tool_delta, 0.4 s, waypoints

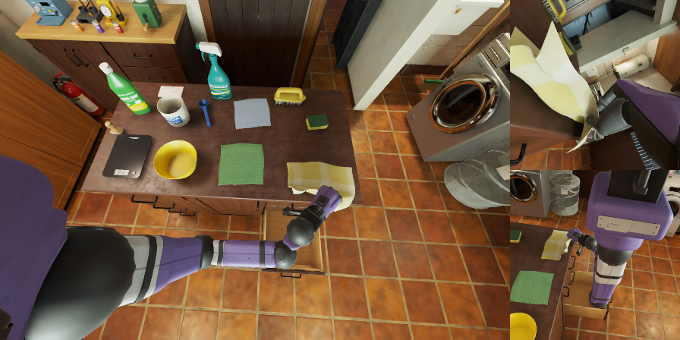R 282 645 139, 58 81 13, 40 -41 82, 0, tips 16 41 123, 18 52 120, 4 48 123, -13 48 120, -28 49 106. Base. Camera 1308, 0 93 36, 100 0 0

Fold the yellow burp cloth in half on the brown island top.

R498495500497502503500t502526487i502487495m501494497l500500500
